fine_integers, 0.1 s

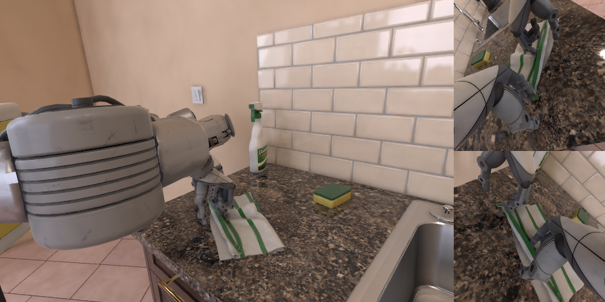R 529 146 935, -12 -13 -99, 67 72 -17, 28, tips 14 20 134, 16 81 135, 6 47 80, -11 43 71. L 490 304 932, -14 9 -99, -82 54 16, 50, tips 13 -18 134, 25 -84 135, 7 -84 135, -11 -84 131. Camera 596 -445 1284, -3 96 -28, 100 1 -7
52880,14595,93528,-11220,-28567,2475,2783,1356,2003,13403,1571,8121,13475,644,4691,8046,-1067,4347,7146,49048,30411,93164,14505,-26911,-2253,4951,1328,-1806,13361,2472,-8382,13477,679,-8372,13516,-1122,-8402,13138

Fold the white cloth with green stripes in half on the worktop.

52988,14287,93632,-11217,-28565,2481,2798,1340,2001,13402,1574,8114,13577,637,4695,8061,-1066,4356,7147,48980,30450,92987,14483,-26865,-2348,5040,1358,-1795,13364,2459,-8524,13471,634,-8392,13626,-1118,-8421,13141
